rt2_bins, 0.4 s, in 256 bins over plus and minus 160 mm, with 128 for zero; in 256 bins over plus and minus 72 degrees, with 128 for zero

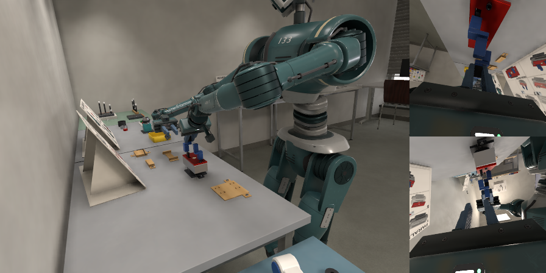R 477 -241 146, -18 97 -17, -98 -18 -1, 28. L 424 -122 144, 13 -70 -70, 98 18 0, 17. Base. Camera 584 782 421, -23 -93 -28, -96 26 -7

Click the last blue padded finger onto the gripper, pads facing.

0 128 128 128 128 128 128 191 124 123 123 128 128 128 255 128 128 128
